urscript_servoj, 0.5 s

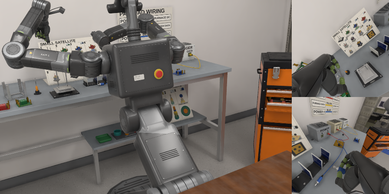R joints 123 3 -97 107 -93 115 2, 441 1 950, 40 10 -91, 24 -97 0, 3, tips 18 33 107, 18 58 108, 7 45 63, -10 43 56, -22 42 50. L joints 123 68 -67 107 88 -101 37, 453 343 1111, 0 -1 -100, -100 0 0, 18, tips 17 -24 107, 17 -70 108, 6 -43 74, -10 -40 66, -22 -39 60. Torso joints 180. Base. Camera -1227 584 1341, 85 -42 -33, -45 -89 -4
servoj([2.1397, 0.0471, -1.6892, 1.8658, -1.6192, 2.0090, 0.0371]) # right
rq_move(246) # right
set_thumb([0.018, 0.033, 0.107]) # right
set_index([0.018, 0.058, 0.108]) # right
set_middle([0.007, 0.045, 0.063]) # right
set_ring([-0.010, 0.043, 0.056]) # right
set_little([-0.022, 0.042, 0.050]) # right
servoj([2.1384, 1.1883, -1.1652, 1.8602, 1.5367, -1.7623, 0.6486]) # left
rq_move(207) # left
set_thumb([0.017, -0.024, 0.107]) # left
set_index([0.017, -0.070, 0.108]) # left
set_middle([0.006, -0.043, 0.074]) # left
set_ring([-0.010, -0.040, 0.066]) # left
set_little([-0.022, -0.039, 0.060]) # left
set_torso([0.180])
set_base([0.000, 0.000, 0.0000])

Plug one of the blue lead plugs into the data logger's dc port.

servoj([2.2503, -0.0002, -1.7552, 1.7243, -1.4238, 2.0056, 0.1380]) # right
rq_move(255) # right
set_thumb([0.018, 0.038, 0.104]) # right
set_index([0.020, 0.048, 0.102]) # right
set_middle([0.007, 0.046, 0.062]) # right
set_ring([-0.011, 0.043, 0.055]) # right
servoj([2.1390, 1.1863, -1.1652, 1.8592, 1.5367, -1.7631, 0.6492]) # left
set_thumb([0.017, -0.023, 0.106]) # left
set_middle([0.007, -0.044, 0.074]) # left
set_base([0.000, 0.000, -0.0001])
